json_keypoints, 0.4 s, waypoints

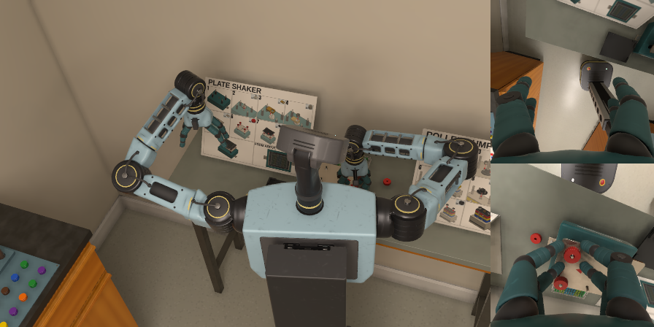R 402 -108 103, 0 0 -100, -7 100 0, 22, tips 19 -19 131, 19 19 131, -19 19 130, -19 -20 130. L 379 347 345, 0 0 -100, 0 -100 0, 112, tips 19 66 131, 19 -66 131, -19 -66 131, -19 66 131. Base. Camera -830 -96 1638, 64 17 -75, 12 -98 -12
{"right": {"points": [401.4, -108.2, 223.4, 403.1, -129.1, 103.4, 400.0, -87.6, 103.3], "thumb": [18.6, -18.7, 130.6], "index": [18.6, 19.1, 130.8], "middle": [-18.6, 18.9, 130.5], "ring": [-18.6, -19.9, 130.4]}, "left": {"points": [379.2, 347.0, 464.6, 379.0, 281.0, 344.7, 379.0, 412.7, 344.6], "thumb": [18.6, 66.1, 131.0], "index": [18.6, -66.1, 131.0], "middle": [-18.6, -66.1, 131.0], "ring": [-18.6, 66.1, 131.0]}, "base": [0.0, 0.0, 0.000]}

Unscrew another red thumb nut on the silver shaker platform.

{"right": {"points": [401.5, -108.4, 222.1, 402.9, -129.3, 102.1, 399.9, -87.7, 102.1], "thumb": [18.6, -18.7, 131.3], "index": [18.6, 19.3, 131.1], "middle": [-18.6, 18.9, 131.2], "ring": [-18.6, -18.8, 131.1]}, "left": {"points": [379.1, 346.9, 464.6, 378.8, 281.0, 344.6, 378.8, 412.7, 344.6]}}
